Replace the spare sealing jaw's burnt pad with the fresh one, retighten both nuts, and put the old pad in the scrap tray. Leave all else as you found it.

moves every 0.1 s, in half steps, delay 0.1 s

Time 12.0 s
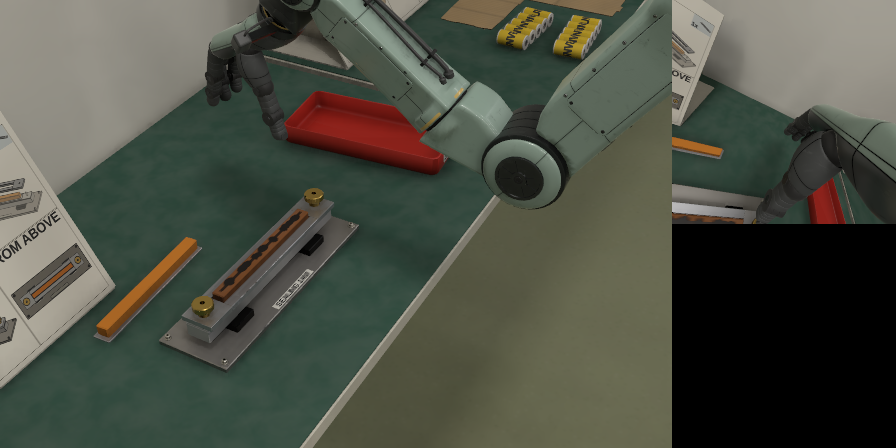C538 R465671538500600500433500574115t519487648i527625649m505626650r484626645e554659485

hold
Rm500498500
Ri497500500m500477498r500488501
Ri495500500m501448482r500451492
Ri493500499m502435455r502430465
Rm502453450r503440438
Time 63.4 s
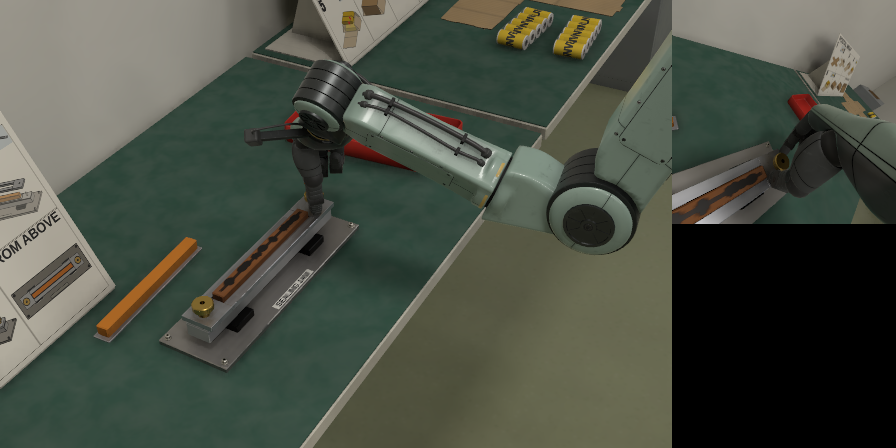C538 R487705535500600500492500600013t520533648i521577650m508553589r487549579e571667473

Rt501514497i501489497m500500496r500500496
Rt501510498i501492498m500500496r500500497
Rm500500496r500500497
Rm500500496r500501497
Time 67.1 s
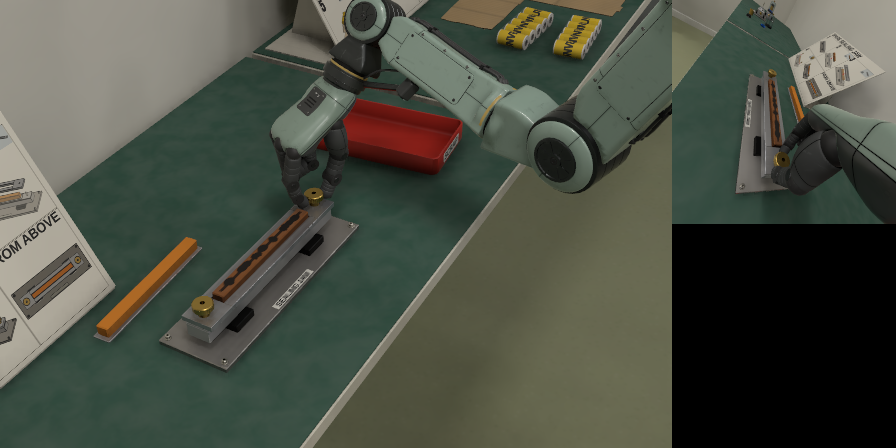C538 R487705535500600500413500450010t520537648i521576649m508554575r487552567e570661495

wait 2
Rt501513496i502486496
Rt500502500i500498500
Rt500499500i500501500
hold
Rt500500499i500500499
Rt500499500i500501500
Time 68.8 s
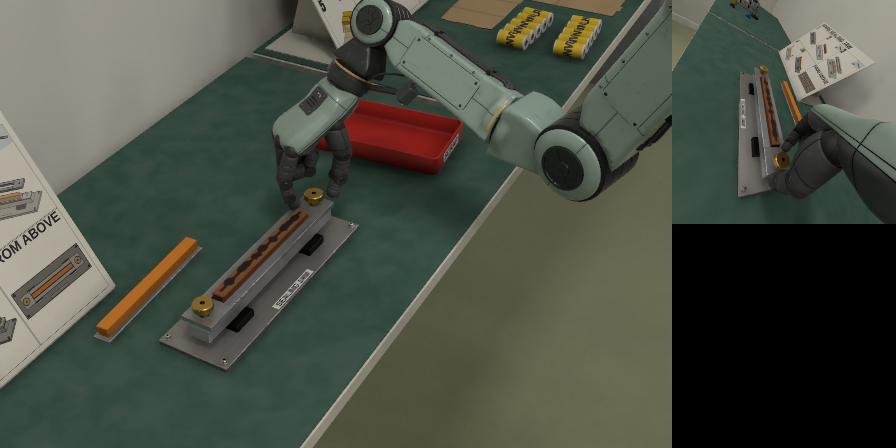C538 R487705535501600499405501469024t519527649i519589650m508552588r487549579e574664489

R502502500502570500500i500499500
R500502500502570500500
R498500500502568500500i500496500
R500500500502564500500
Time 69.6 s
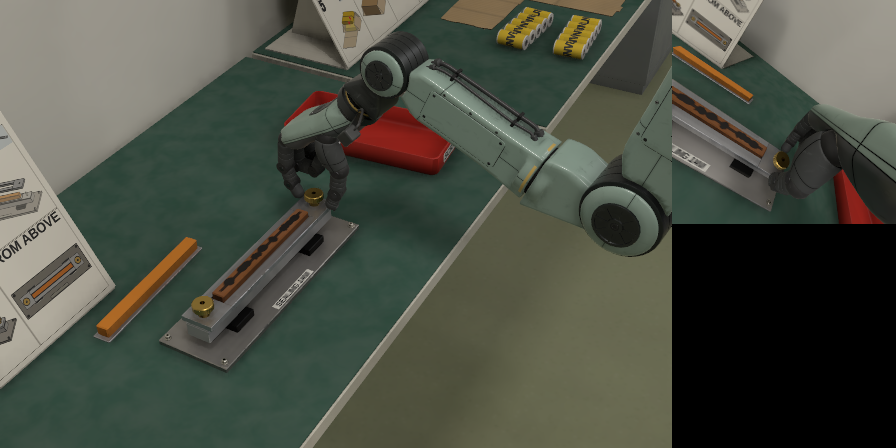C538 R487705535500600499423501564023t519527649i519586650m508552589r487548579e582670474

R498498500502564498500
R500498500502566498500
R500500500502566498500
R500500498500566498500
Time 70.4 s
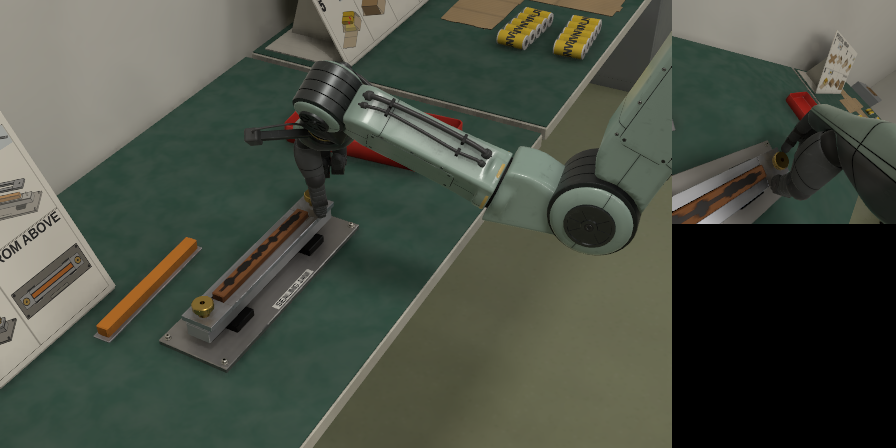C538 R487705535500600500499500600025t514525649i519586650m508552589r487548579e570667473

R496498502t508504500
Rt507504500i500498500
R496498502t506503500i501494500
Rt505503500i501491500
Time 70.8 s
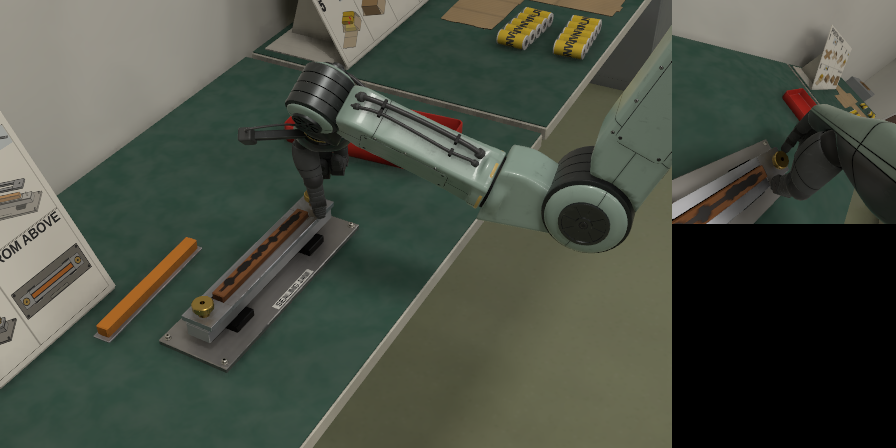C538 R488705535501600500500500600024t514525649i520584650m508552589r487548579e570667473

Ri501489500
Rt505506499i500499499
Rt506510498i501496498m500500499r500500499
Rt506516497i501491496m500500496r500500496
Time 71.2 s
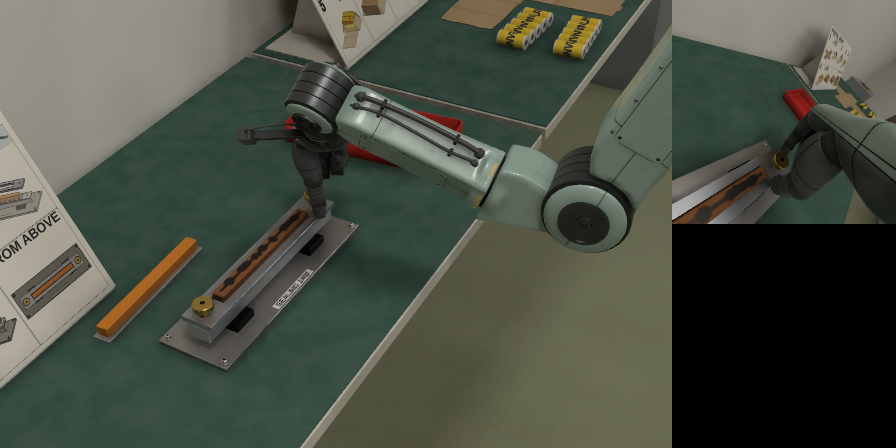C538 R487706535501600499500501600022t514524649i521578650m508552589r487548579e569667473

Rt506520497i502488497
Ri502488497m500500496r500500496
Ri502488497m500500496r500500497
Rm500500496r500500497
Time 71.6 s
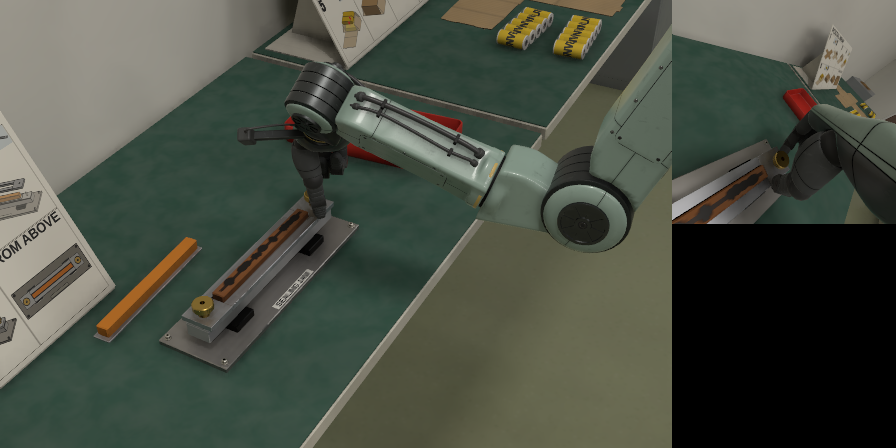C538 R487706535501600499500501600020t514526649i521578650m508552584r487548574e569667473

Rm500500496r500501497
Rm500500496r500501497
R496498504502490500500m500500496r500501497
R496498504502478500500r500501497
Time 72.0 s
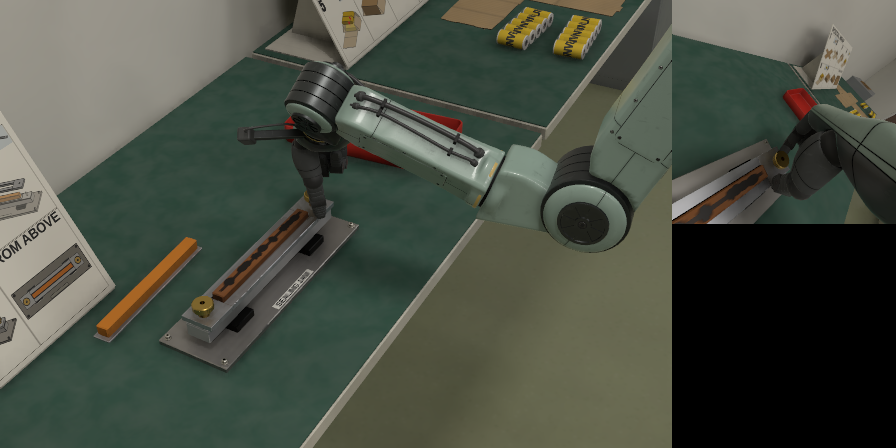C538 R487705535501600499497501600020t514526649i521578649m509552578r487549570e570667473

R496498504500464502500t506519496m500501498
R494498500500454502500
R494498500500444502500m500502499r500502499
R490498497500436502500
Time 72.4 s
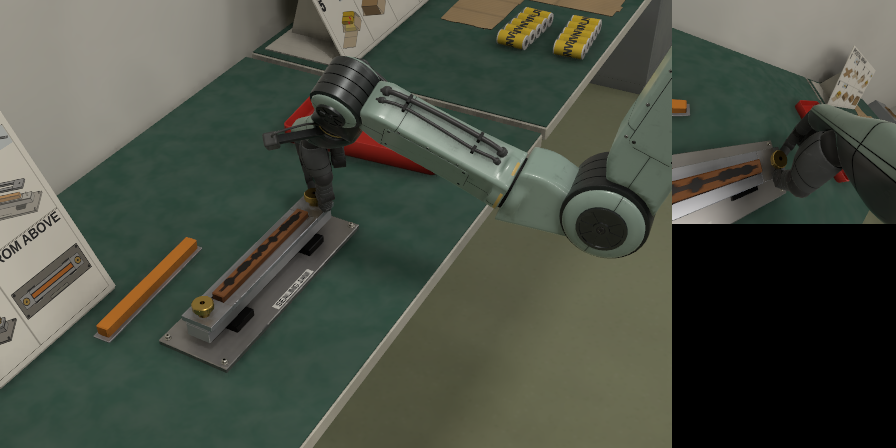C538 R489706536502600500465501594011t517535647i521576649m509554576r487550568e577669473

R488498495500432504500t504509498
R485498493498432504500
R483498489498430504500t501508498i502486496
R479498484498428504500t501507498i502486496
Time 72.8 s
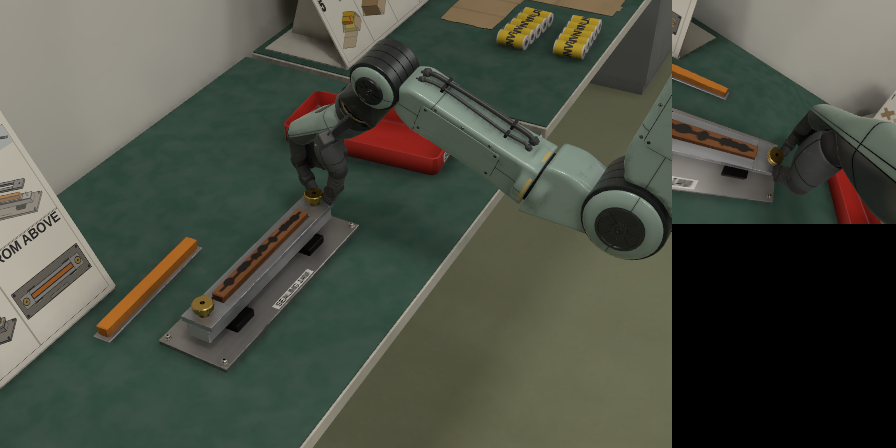C538 R490706538502600501426501567004t520542646i521575649m509554576r487552568e582670474

R480496478498428504500t501506499i502486496
R495500492500514500500 B500500500
Ri502488497
Rt500503500i501490497
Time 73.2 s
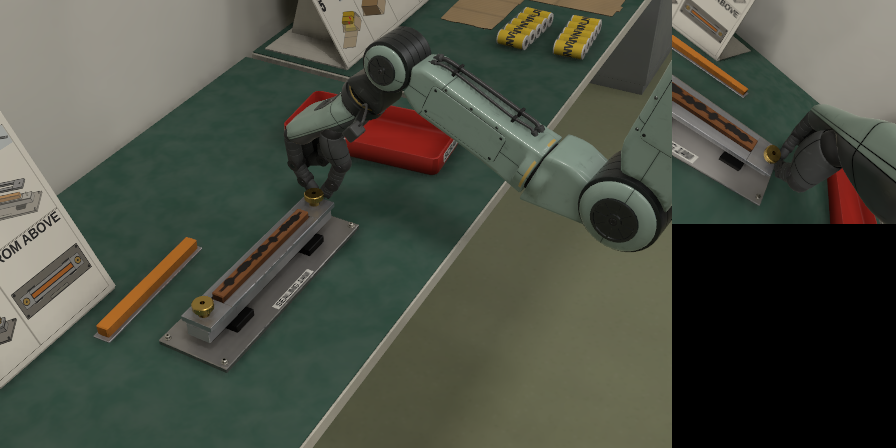C538 R490706539503600502421501562000t519547645i522570648m509554576r487552568e582670475

Ri502489497
Rt502503499i502487496
R500500500500500500500t502504499i502487496 B500500500
Rt502504499
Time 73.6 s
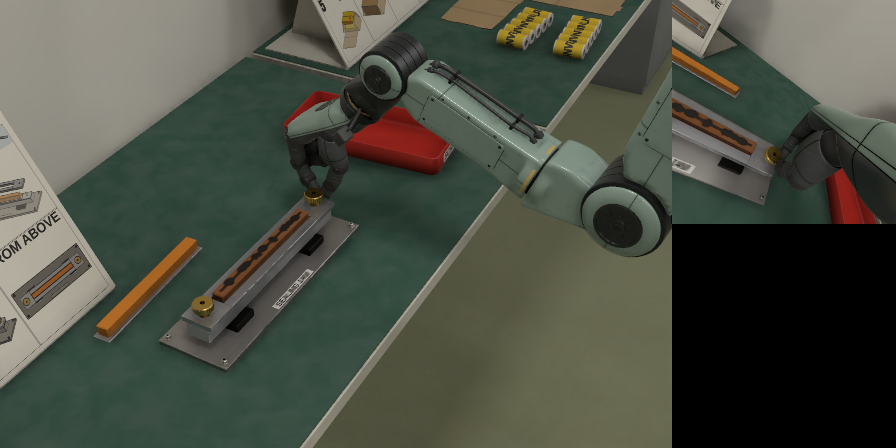C538 R490706539503600502423501564000t519549645i522565648m509554576r487552568e583670475

Ri501492497
Rt502504499
R500500498
R500500500500500500500
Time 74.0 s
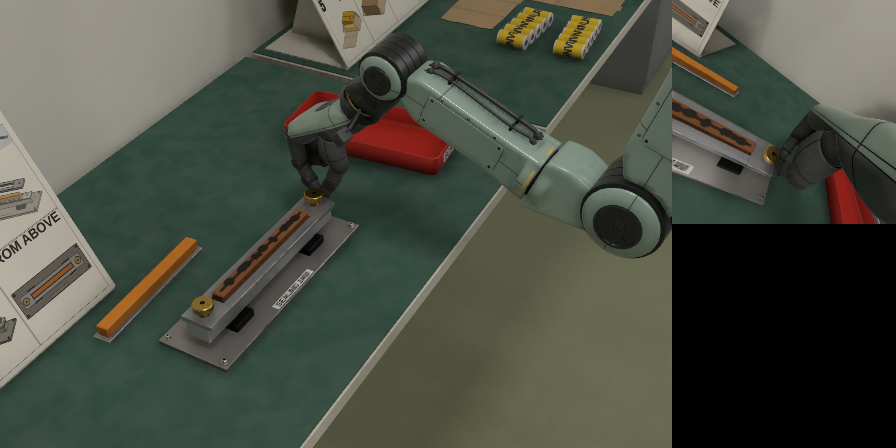C538 R490706539503600502423501564000t519549645i522565648m509554576r487552568e583670475

hold
hold
hold
hold
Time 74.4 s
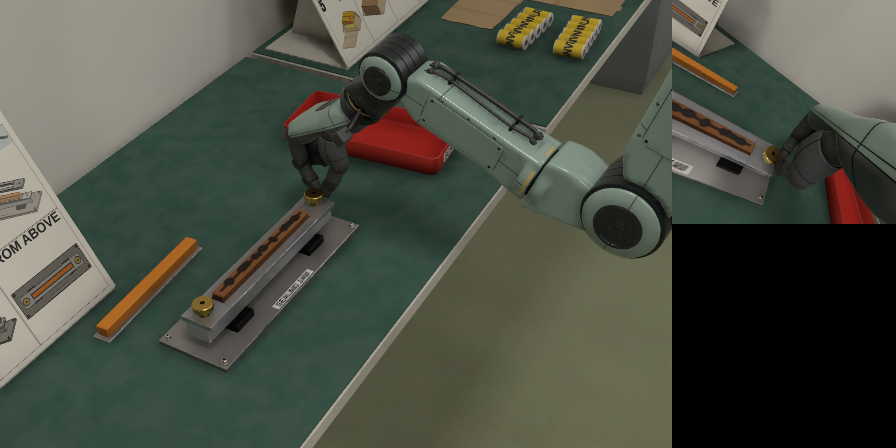C538 R490706539503600502423500564000t519549645i522564648m509554576r487552568e583670475

R500500500
hold
hold
hold
Rt501503499i501494498
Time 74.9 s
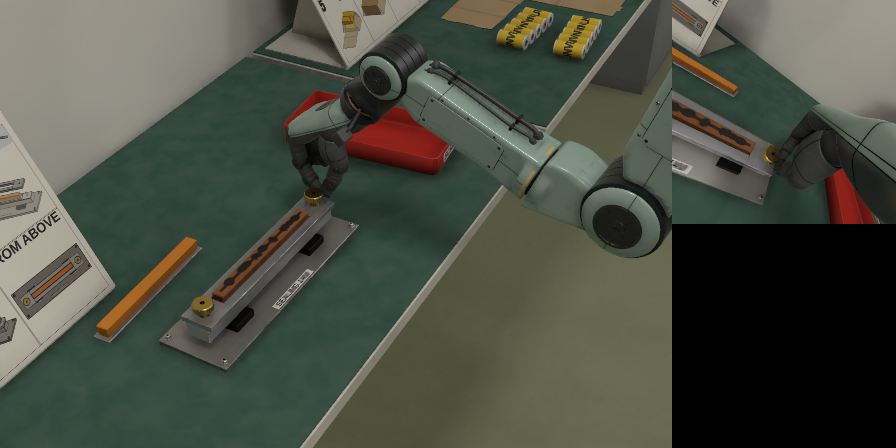C538 R490706540503600502423501564000t520549645i523564648m509554576r487552568e583670475

Rt500494502i499504501m500498504r500498504
Rt500482503i498517502m500496507r500497508
Rt500477503i497523502m499499511r500498507
Rt500481502r500499507
Rt501487501m499501505r500499505
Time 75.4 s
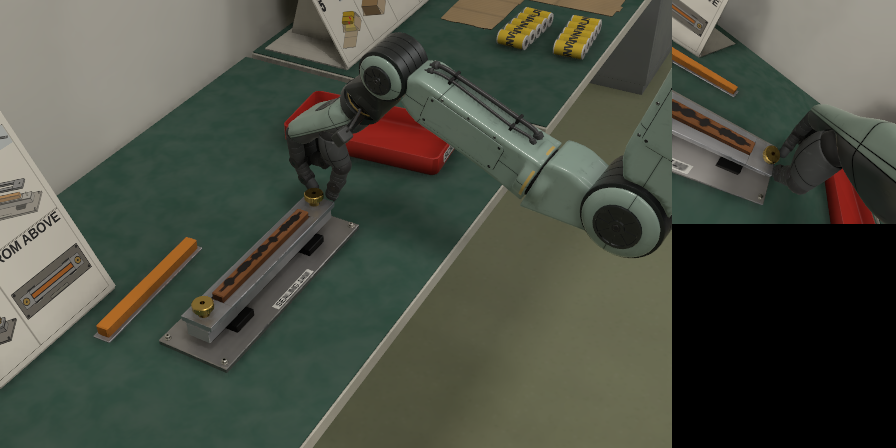C538 R490706540503600502423500564017t519531648i520582650m508552585r487549575e583670475

Rt500496500m500500503
Rr500500502
Rt500501500
Rt500501500
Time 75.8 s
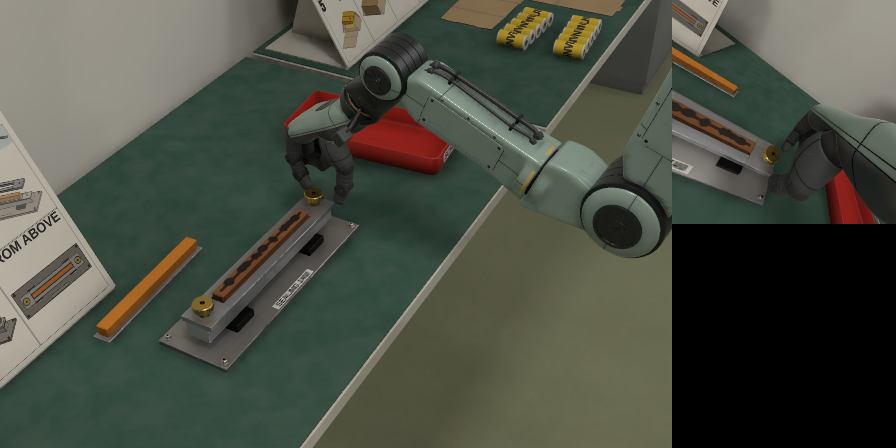C538 R490706540503600502423501564026t519524649i520587650m508552589r487548580e583670475

R498500498
R495500490498500500500
R493500483496502502500
R493500487498508502500
R495498492500514502500
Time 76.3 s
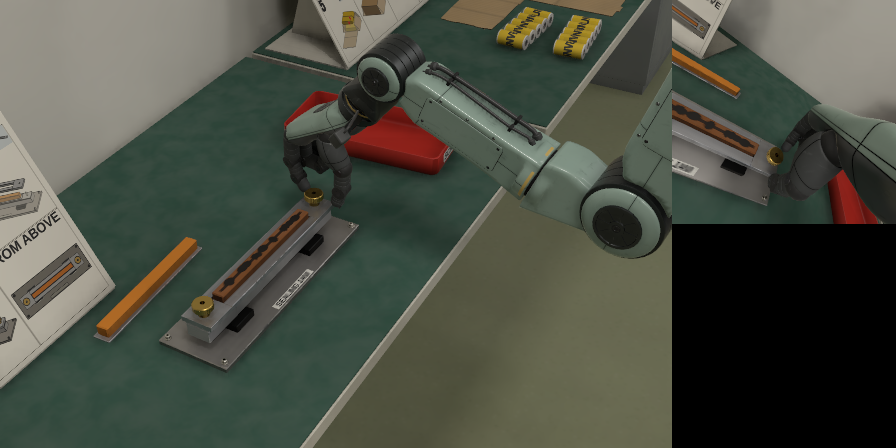C538 R489706537502600501424501565026t520525649i520587650m508552589r487549580e582670474

R495498492500518502500
R493498489498522502500
R493498491498526502500
R494498494500528502500
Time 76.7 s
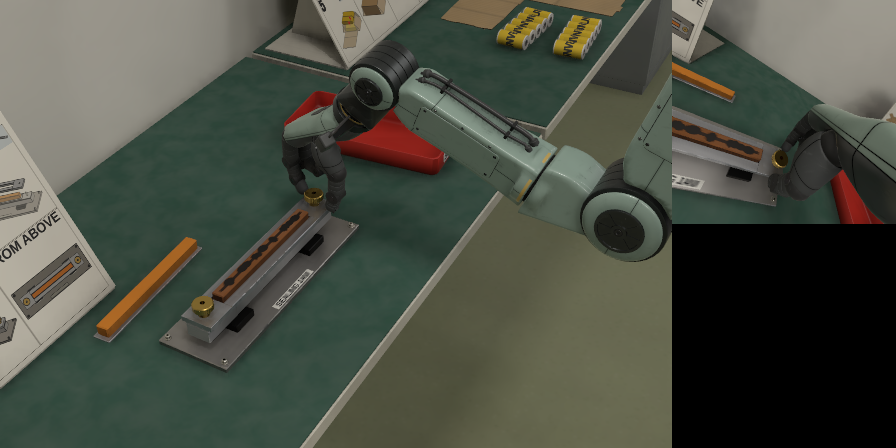C538 R487705535500600500435501576026t520525649i520587650m508552589r487549580e581670473

R496500496500530502500
R498500496500532500500
R498500498500532500500
R498498500500530500500
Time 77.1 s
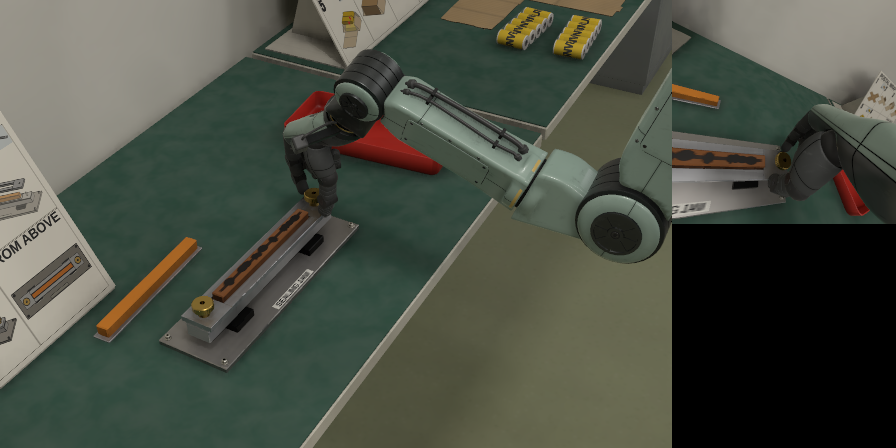C538 R487705534499600499455500589026t520525649i520587650m508552589r487549580e579670472

R500500500500530498500
R500500498500532498500
R498498500500532500500
R498500500500530500500
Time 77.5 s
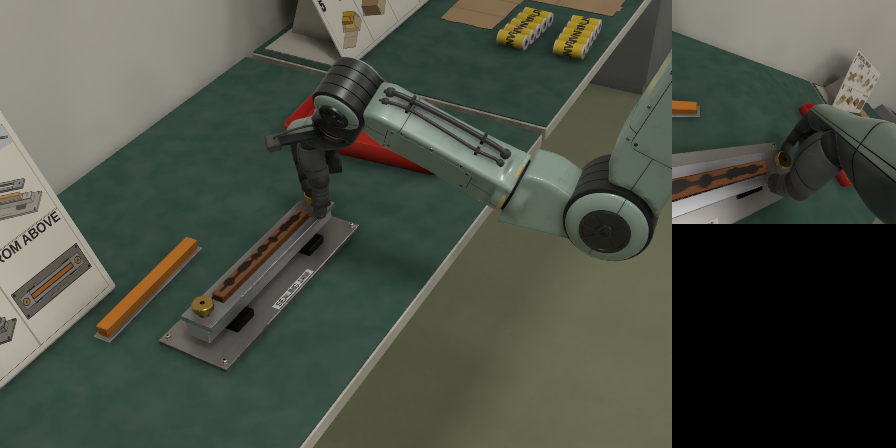C538 R486705534499600499478500598026t519525649i520587650m508552589r487549580e574668472

R500500500500526498500
R500500500500520498500
R502500500500514500500
R502500500498508500500
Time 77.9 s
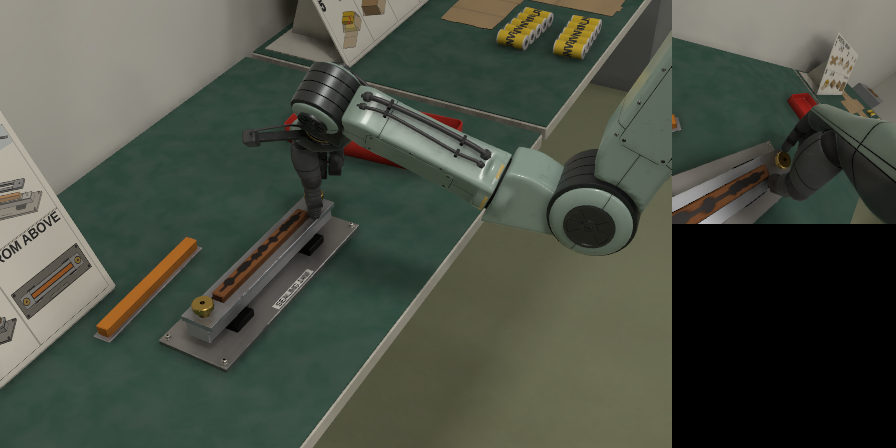C538 R486705534499600500496500600026t519525649i520587650m508552589r487549580e571667473

R500500500
R500500500500502500500
R500500500
hold
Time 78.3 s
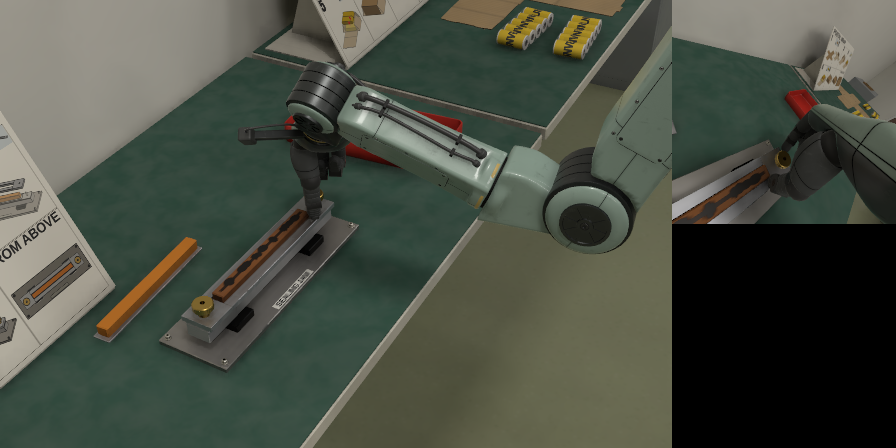C538 R487705534499600499499501600026t519525649i520587650m508552589r487549580e570667473

R500500502500498498500i500498500
R500500504502492498500t500504500i500497500r500500499
R500500504502488500500t501508499i501493499m500500497r500500497
R502500504500488500500t501514498i501488498m500500496r500500496
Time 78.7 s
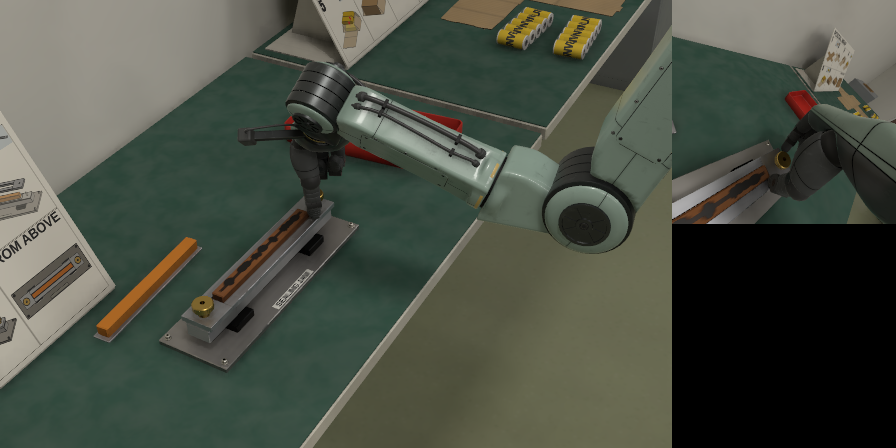C538 R486705534500600500495500600024t519526649i520586650m508552589r487549579e571667473

R502502504500490498500t502515497i502486497
Rt501511498i501489498m500500496r500500497
Rt499493502i499507502m500500503r500500504
R500500500t499495501i499506502m500500505r500500504
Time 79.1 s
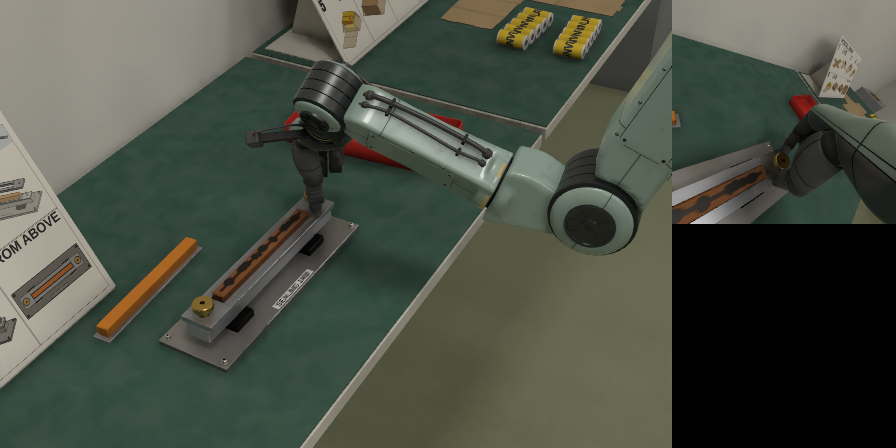C538 R487705535501600500489500599011t520535648i521577648m508552584r487549575e571667473

Rt500502500i500499500m500501504r500500502
Rt501512497i502487497m500501497r500500497
Rt501516496i502484496m500500496
Rt501511498i502490498m500500496r500500496
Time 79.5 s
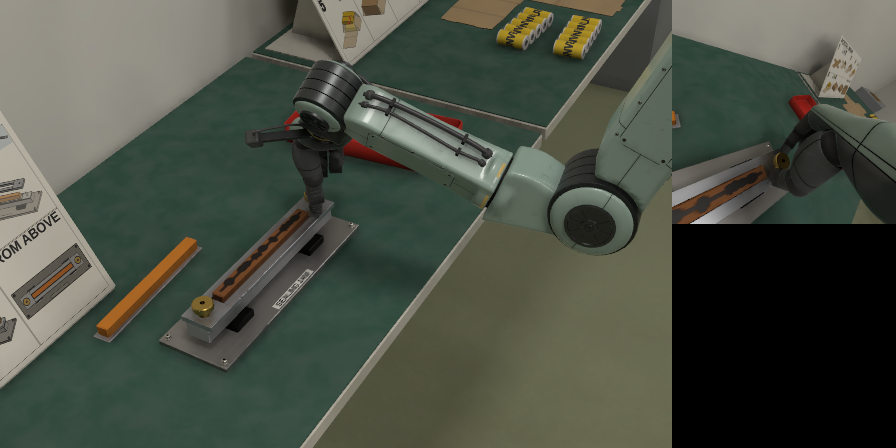C538 R487705535501600500490500599011t520535648i521577649m508553586r487548577e572667473

Rt500512498i501491498m500500496r500500497
Rt501512497r500500497
Rt501513497i501488497m500500496r500501497
Rt501514496i502487496m500500496r500501497
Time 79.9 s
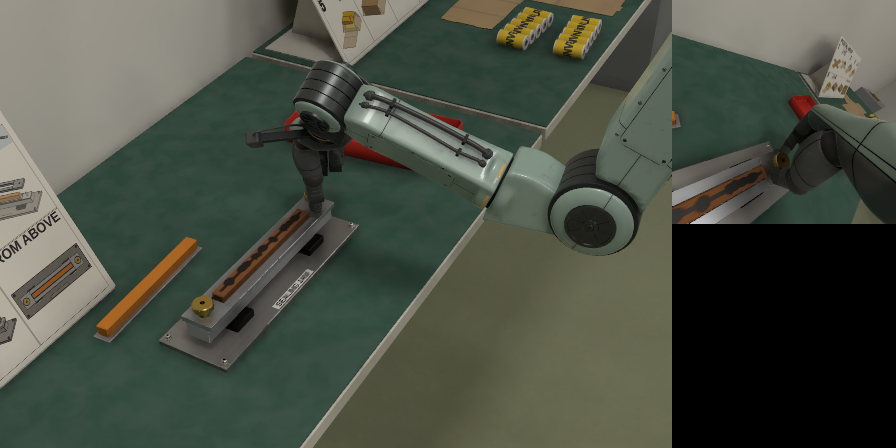C538 R487705535501600500490500599010t520536648i521577649m508553582r487549573e572667473

Rr500501497
Rm500500497r500501497
hold
R500500502500496500500i502487497m500501498r500501498
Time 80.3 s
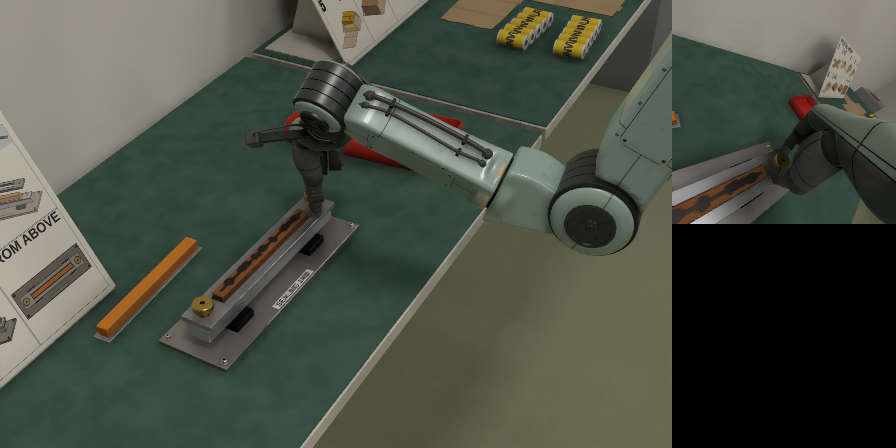C538 R487705535501600500490500599010t520536648i521576649m508553577r487550569e572667473

R500500502500492500500
R500500500500488500500
R500500500500484500500
R500500500500478502500
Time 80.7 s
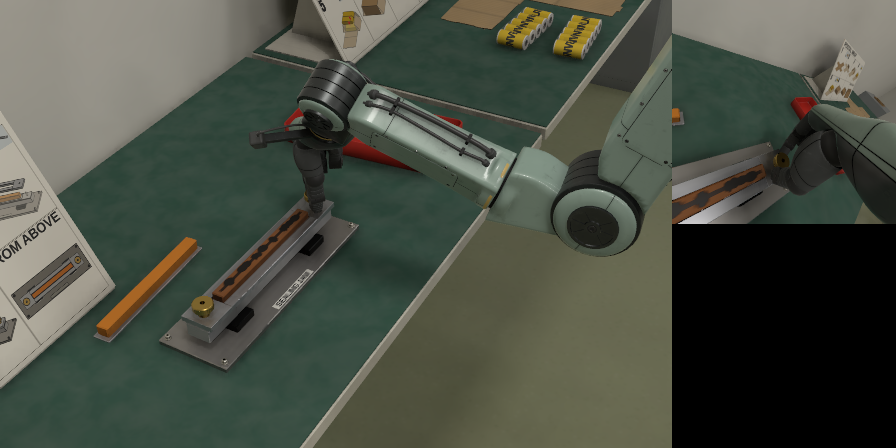C538 R487705535501600500483500598010t520535648i521576650m508554576r487551568e573668473

R500500500500474502500
R500500500500470500500
R500500502500466500500
R500500502500466500500
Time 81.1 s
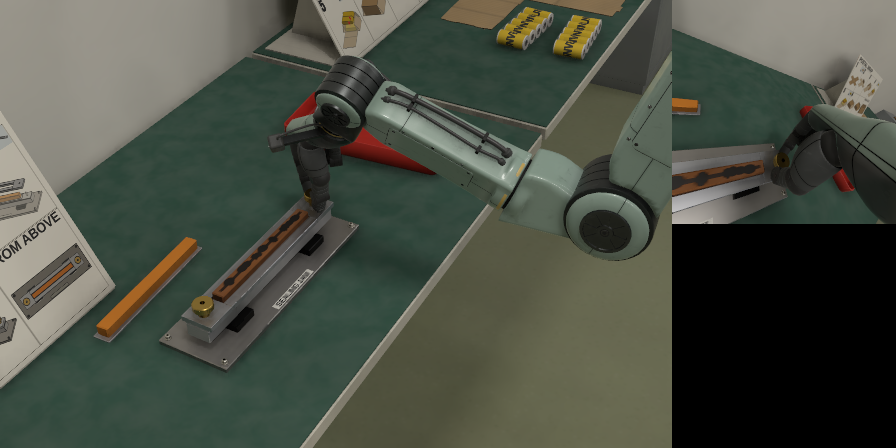C538 R487705535501600501462500593010t520536648i521576650m508554576r487551568e578669472

R500500500500468500500
R500500500500468500500
R500500502498466502500
R500500500498466502500
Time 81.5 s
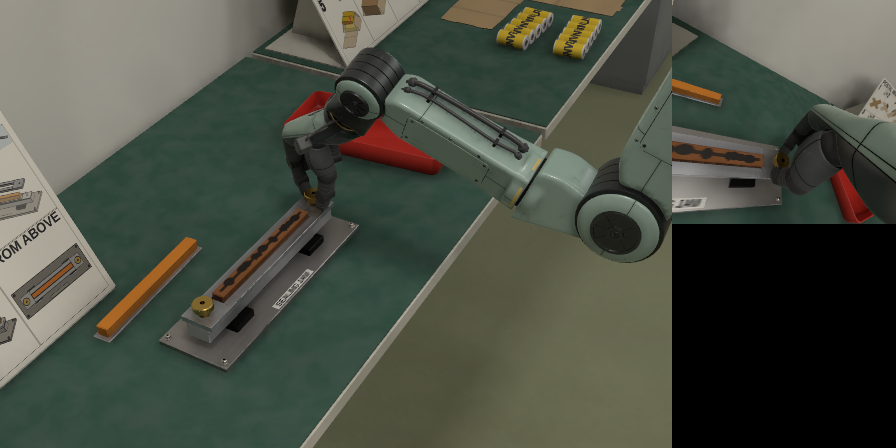C538 R487705535501600501440500580010t520535648i521576650m508554576r487551568e581670473

R500500500500468500500
R500500500500468500500
R500500500500466500500
R500500502498466500500
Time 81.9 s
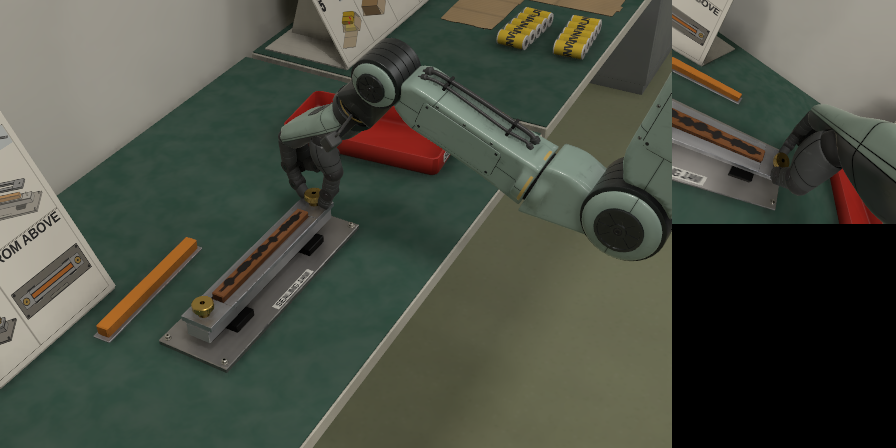C538 R487705535501600501421500562010t520535648i521576650m508554576r487551568e583670474

R500500502498468500500
R500500502500468500500
R500500500500466500500
R500500500498466500500
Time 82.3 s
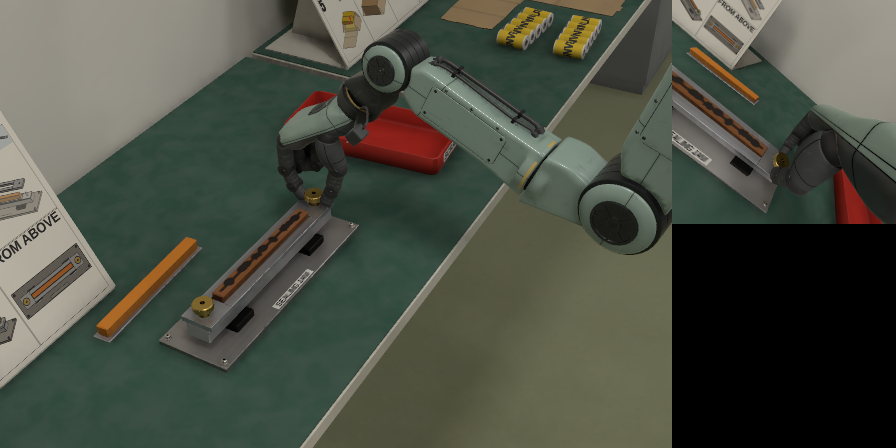C538 R487705535501600501408500540010t520535648i521576650m508554576r487551568e582670477

R500500502498468500500
R500500500500468500500
R500498500500466500500
R500500500498466500500
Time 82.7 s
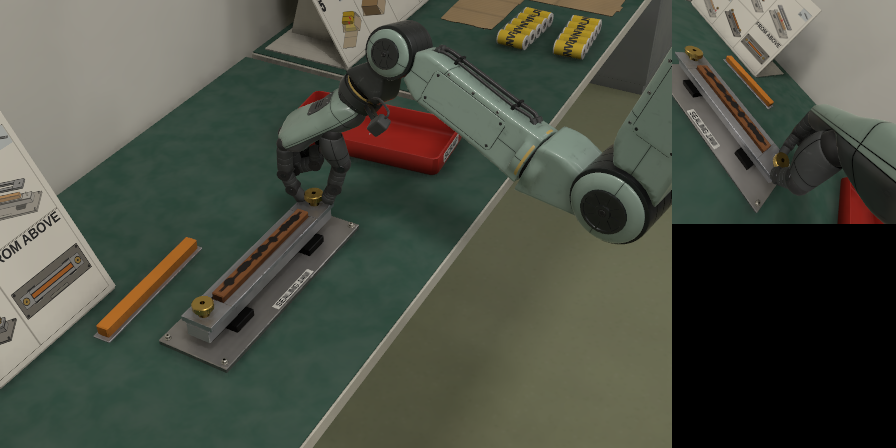C538 R487705535500600501401500515010t520535648i521576650m508554576r487551568e580668481

R500500500498468500500
R500498500500468500500
R500500500500466500500
R500500502498466498500
